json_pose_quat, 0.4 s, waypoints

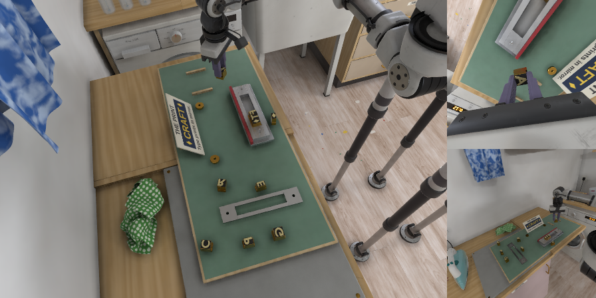R 638 -300 978, 0 -1 -100, 63 77 0, 23. Base. Camera 760 387 1624, -7 -53 -84, -96 26 -8
{"arm": {"position": [0.638, -0.300, 0.978], "rotation": [0.002, 0.337, 0.941, -0.003], "gripper": 0.023}, "base": [0.000, 0.000, 0.000]}

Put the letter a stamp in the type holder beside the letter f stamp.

{"arm": {"position": [0.612, -0.244, 0.979], "rotation": [0.001, 0.540, 0.841, 0.001], "gripper": 0.019}}
